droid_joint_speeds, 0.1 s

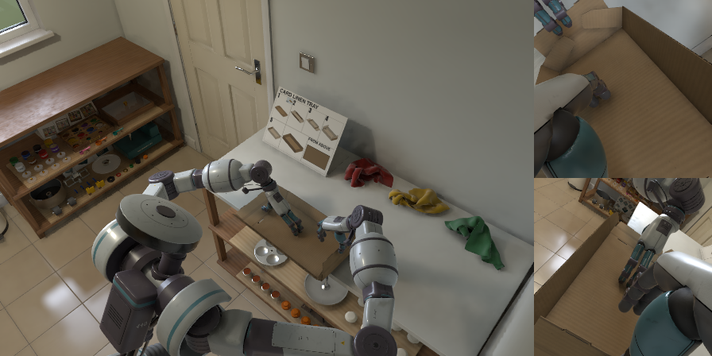R joints 123 59 -84 103 118 -69 -51, 688 -213 917, 0 0 -100, 0 100 0, 70, tips 22 17 155, 30 103 156, 6 112 155. L joints 94 43 -59 103 93 -72 -40, 694 77 797, 1 -2 -100, 1 100 -2, 119, tips 21 45 130, 30 -159 130, 6 -160 131. Torso joints 304. Base. Camera -144 -809 2293, 47 53 -71, 71 -70 -6

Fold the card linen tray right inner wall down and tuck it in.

[0.00, 0.00, 0.00, 0.00, 0.00, 0.00, 0.00, 0.56, 0.000, 0.047, -0.009, 0.000, -0.051, -0.006, 0.000, -0.047, -0.001, 0.00, 0.00, 0.00, 0.00, 0.00, 0.00, 0.00, 0.00, 0.000, 0.000, 0.000, 0.000, 0.000, 0.000, 0.000, 0.000, 0.000, 0.000, 0.000, 0.000, 0.00]
